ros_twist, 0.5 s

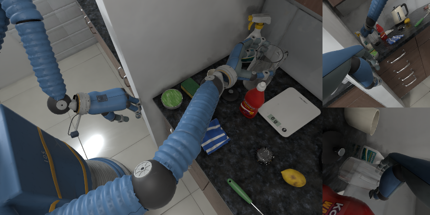R 1109 -156 157, 87 -44 -21, 45 89 0, 92, tips 27 23 198, 37 142 200, 7 139 199, -22 140 193. L 513 22 33, 27 -5 -96, -94 17 -28, 34, tips 26 -45 198, 42 -105 200, 11 -104 199, -19 -64 106. Camera 488 -458 865, 17 46 -87, 85 -52 -10

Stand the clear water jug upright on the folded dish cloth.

right_twist: {linear: {x: -0.021, y: 0.014, z: 0.098}, angular: {x: 0.00, y: 0.00, z: 0.00}}
right_gripper: {position: 0.077}
right_thumb: {thumb_x: -0.004, thumb_y: 0.000, thumb_z: 0.001}
right_index: {index_x: 0.000, index_y: 0.000, index_z: 0.000}
right_middle: {middle_x: 0.000, middle_y: 0.000, middle_z: 0.000}
right_ring: {ring_x: 0.000, ring_y: -0.002, ring_z: 0.000}
left_twist: {linear: {x: 0.000, y: 0.000, z: 0.000}, angular: {x: 0.00, y: 0.00, z: 0.00}}
left_gripper: {position: 0.034}
left_thumb: {thumb_x: 0.000, thumb_y: 0.000, thumb_z: 0.000}
left_index: {index_x: 0.000, index_y: 0.000, index_z: 0.000}
left_middle: {middle_x: 0.000, middle_y: 0.000, middle_z: 0.000}
left_ring: {ring_x: 0.000, ring_y: 0.000, ring_z: 0.000}
